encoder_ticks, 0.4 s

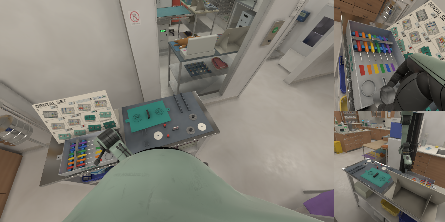R joints -40 -1 128 7 -96 -12, 371 305 970, -5 -8 -100, 57 82 -10, 23, tips 19 26 149, 20 84 150, 8 54 76, -14 51 68. Torso joints 730. Base. Camera 102 -8 1699, 57 -6 -82, -11 -99 0
1588,2036,3502,2133,956,1908,23,19,26,149,20,84,150,8,54,76,-14,51,68,730,0,0,2048

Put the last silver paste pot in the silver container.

1522,2034,3408,2103,1064,1954,9,21,40,146,22,72,147,8,54,76,-14,51,68,730,0,0,2048
